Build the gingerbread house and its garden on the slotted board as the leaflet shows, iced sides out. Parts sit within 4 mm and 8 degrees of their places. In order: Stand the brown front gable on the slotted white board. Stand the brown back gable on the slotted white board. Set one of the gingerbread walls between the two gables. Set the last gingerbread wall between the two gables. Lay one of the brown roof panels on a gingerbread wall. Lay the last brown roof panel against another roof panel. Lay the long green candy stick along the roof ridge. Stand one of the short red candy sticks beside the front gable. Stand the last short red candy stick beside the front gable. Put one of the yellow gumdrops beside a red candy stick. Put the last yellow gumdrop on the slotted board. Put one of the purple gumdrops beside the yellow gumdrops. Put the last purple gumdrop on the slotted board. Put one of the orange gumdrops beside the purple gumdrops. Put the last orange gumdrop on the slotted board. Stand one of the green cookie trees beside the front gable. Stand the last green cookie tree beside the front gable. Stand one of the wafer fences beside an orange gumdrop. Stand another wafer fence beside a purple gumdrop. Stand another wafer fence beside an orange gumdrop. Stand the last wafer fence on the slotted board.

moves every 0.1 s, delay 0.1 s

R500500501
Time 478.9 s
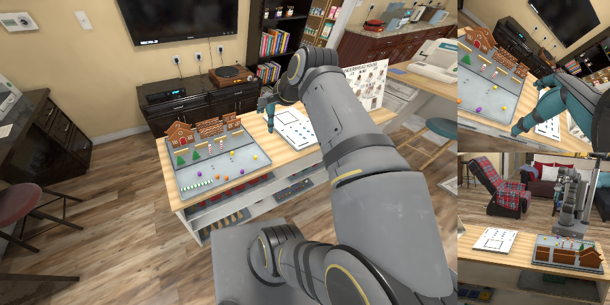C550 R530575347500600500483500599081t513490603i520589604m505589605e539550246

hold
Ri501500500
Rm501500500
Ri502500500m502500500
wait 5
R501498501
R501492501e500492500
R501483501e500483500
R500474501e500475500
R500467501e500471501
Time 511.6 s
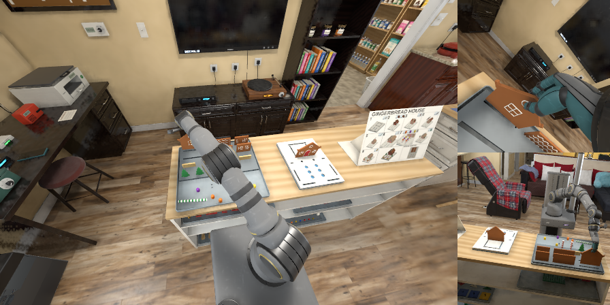C549 R447643403499600504484496599002t513531604i519546605m506546605e495582309

R539461490500511501500
R552459491501517502500
R562461490502521502500
R570470488502524502500
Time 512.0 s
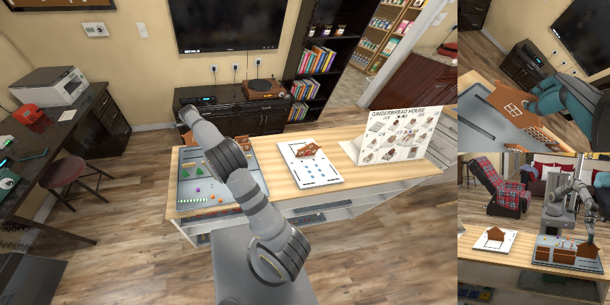C549 R457632400498600505493495600002t513531604i519546605m506546605e499571303

R574479485502527502500
R575488482502528502500
R575495479503529502500
R574499478503530501500
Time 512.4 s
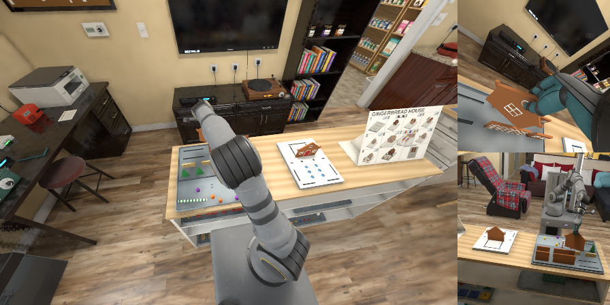C549 R479624396497600509520492598002t513531604i519546605m506546605e504560294

R573501477503530501500
R573503477503530501500
R573504476504530500500
R573505476504530500500
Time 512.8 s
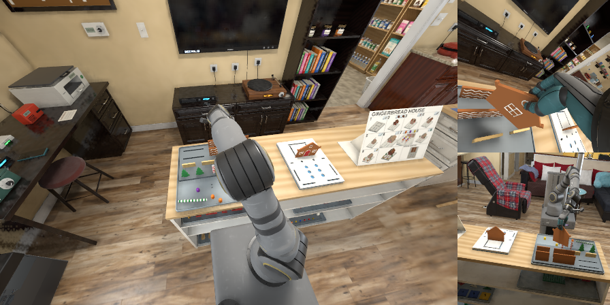C549 R502624389499599513550490586002t513531604i519546605m506546605e507555286

R572506475504530500500
R572506475503530499500
R572507475503529499500
R573508476503528499500
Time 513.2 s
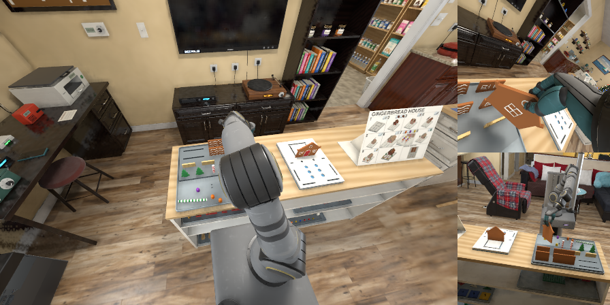C549 R526625385503599517574487566002t513531604i519546605m506546605e510552285

R573510476504527498500
R574512475503526498500
R575514475503524498500
R576517475502522498500
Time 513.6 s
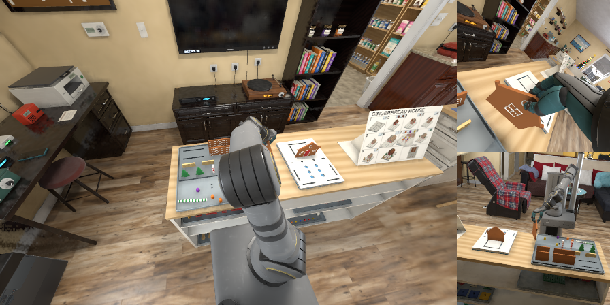C550 R549631375509598519590484540002t513531604i519546605m506546605e510555284

R576520475502518499500
R573522476502513499500
R567523477501508499500t502513496i500494498m498492496
R554520482
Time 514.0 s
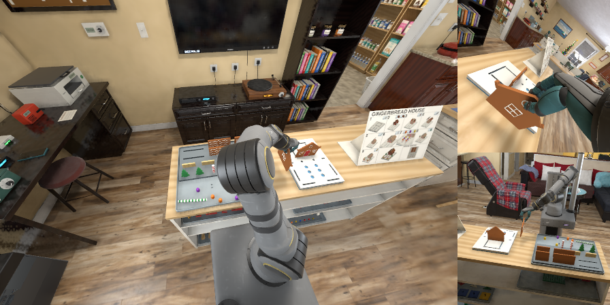C549 R573634369514597519596482520002t513531604i519546605m506546605e509555293

R540515486
R524509492
hold
hold
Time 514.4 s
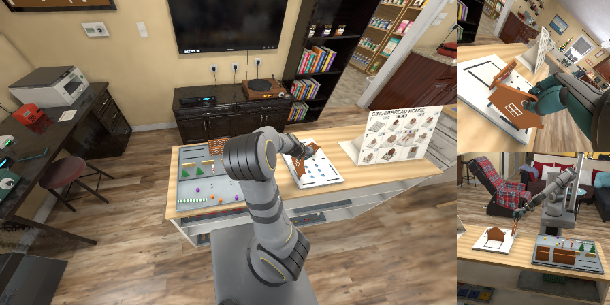C549 R587641361515597519597482518002t513531605i521546605m504545605e512558295

hold
hold
hold
hold
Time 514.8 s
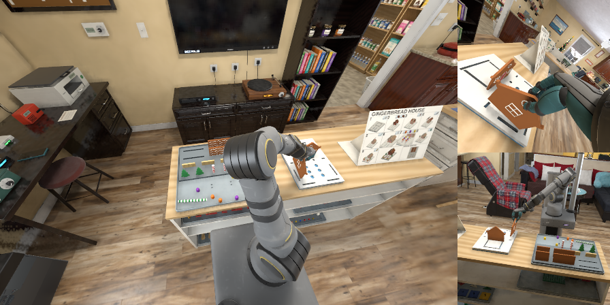C550 R589643362516597518597481516002t513531605i521546605m504545605e512560298

Rt501514495i498495498m501494497
R500500501
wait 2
Ri499494498m499493496
hold
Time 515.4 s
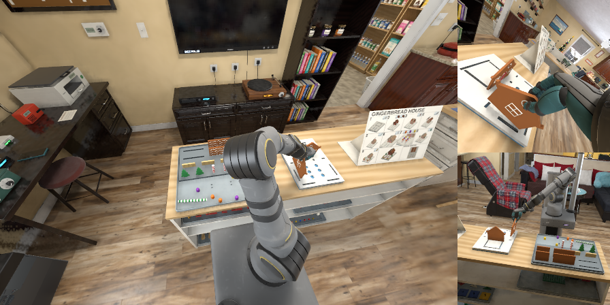C550 R589643362516597518597481516002t513531605i520546605m506545605e512560298

hold
R501504498502498501500
R501507497503495502500
R501510497
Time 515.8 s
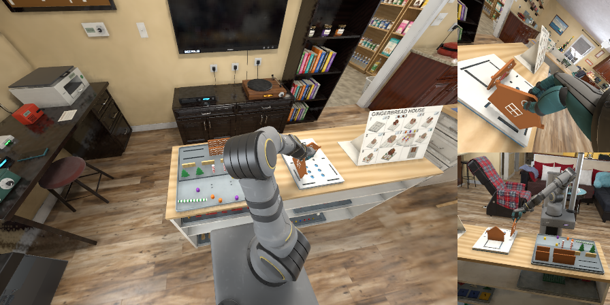C550 R589643362515597519597481517002t513531605i520546605m506545605e512560298

R501510499
R500508501
R498505503
R496503504
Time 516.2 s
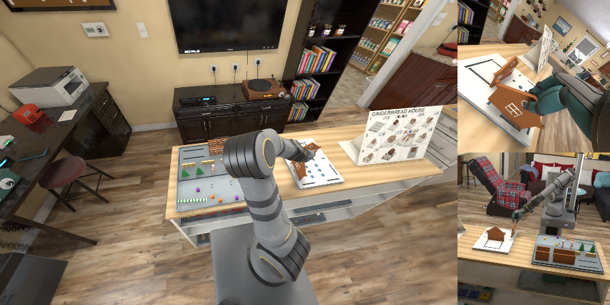C550 R589646361513597521596482520002t513531605i520546605m506545605e512561299

R496503504500500501500
R502503503500499505500
R509502502499498509500
R513502498499498510500
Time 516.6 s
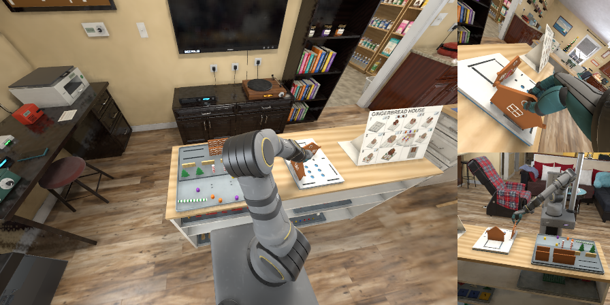C549 R587645365512597521597484521002t513531605i520546605m506545605e512559302

R513501496499498509500
R509500496
hold
hold
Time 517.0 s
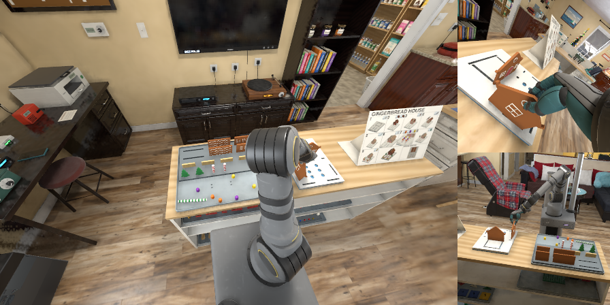C550 R591648362502598520597493522002t513531605i520546605m506545605e523557298

hold
hold
R500501499501500501500
R500502499502500501500
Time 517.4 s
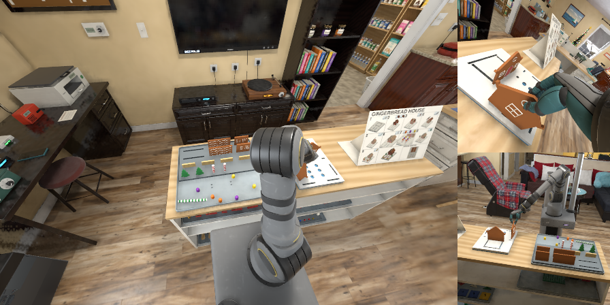C550 R592648361501598520597494523002t513531605i520546605m506545605e524556298

R500502499
R500502499502500500500t501511496i499496498m499495498
R500501500502500500500t500504499i500499499m500498499
Rt500499500i500501500m500501500
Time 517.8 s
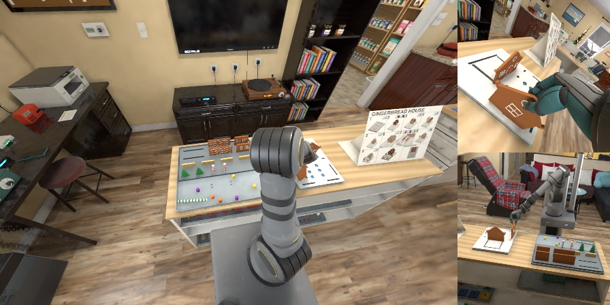C550 R592649361500597523597494523003t513531605i521547605m506546605e524556298

R500499500t500499500i500501500m500501500
R501496500t500498500i500502500m500502500
R500486500t500498500i500502500m500502500
R500476500t500495500i500506500m500506500
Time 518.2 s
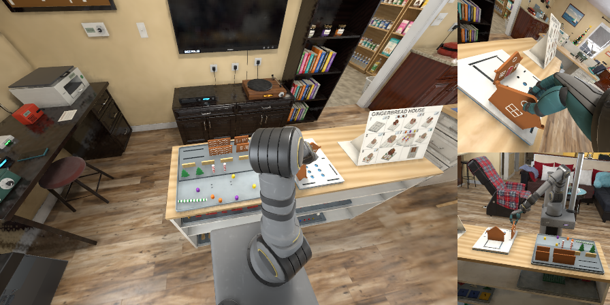C550 R592649361500597523597494523007t513528605i521549605m506548605e524556298

R500470500t500494500i500507500m500508500
R500470500
R501478501i499503500e512490480
Re509494488
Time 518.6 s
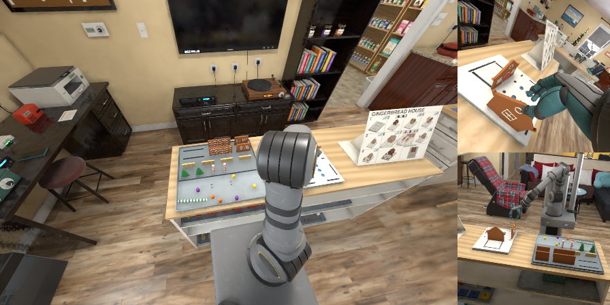C550 R591639361500597524597494523020t513523605i520556605m506555605e527552290

hold
R500498500
hold
hold
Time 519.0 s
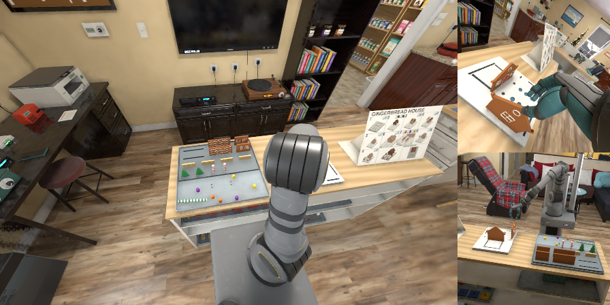C550 R592638361500597524597494523021t513522605i520556605m506556605e528551288

hold
R494499503500497500500t500498499i500502500m499502500
R486498507499492500500t500496499i500504500m499504500
R479499509499482500500
R475501511499473500500
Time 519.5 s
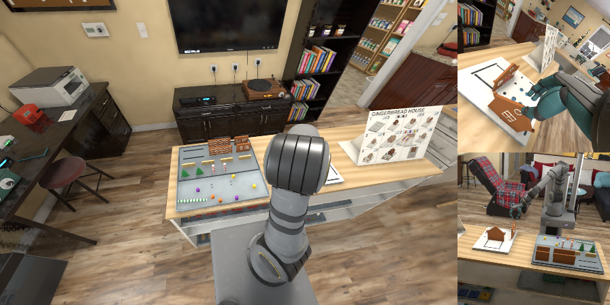C550 R590637362500597523597494525024t513521604i520558605m505558605e528551287

R476504509499469500500
R479505508498468500500
R481504507499469500500
R484503506499472500500
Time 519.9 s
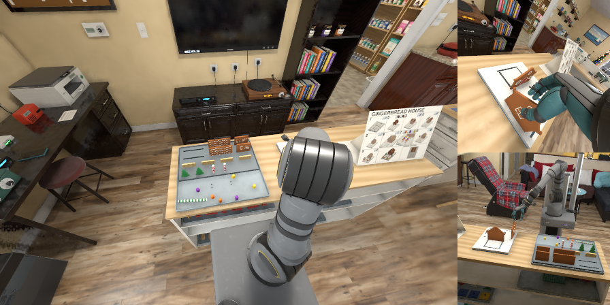C550 R582639364493598520585495553029t513519604i520560605m505560605e533550283

R486501504500475499500
R487500502500477499500
R488500501500478499500
R487500500500477499500
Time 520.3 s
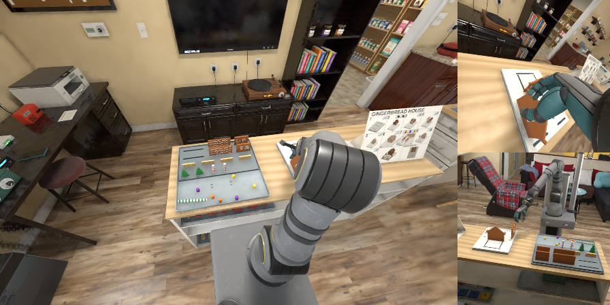C550 R577640366488598516566496575029t513519604i520560605m505560605e539549280

R482499499499470499500
R477497497500462498500
R472494494501456498500
R470493491501454498500
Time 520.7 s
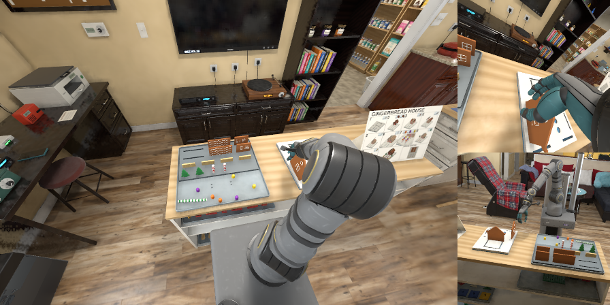C550 R572640364485598510541497591029t513519604i520560605m505560605e542549279

R470492489501455499500
R472493488500459499500
R476494489500467499500
R482496491500475499500
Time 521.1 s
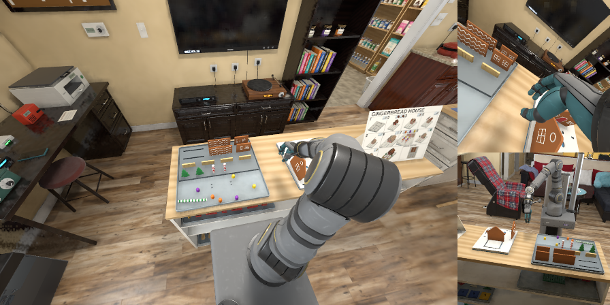C550 R562638361484599504494495600029t513519604i520560605m505560605e542549278

R489497494500484500500
hold
hold
hold
